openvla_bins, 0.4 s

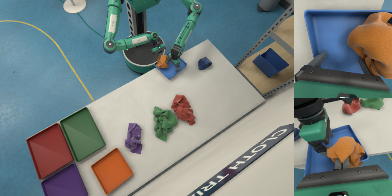R 141 -340 1391, 42 84 33, -85 50 -18, 2. L 229 -291 1406, 2 36 93, -52 -79 32, 108. Base. Camera 2015, -1 -35 -94

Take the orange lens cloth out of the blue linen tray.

127 129 127 128 128 128 37 128 128 128 128 128 128 250 128 128 128
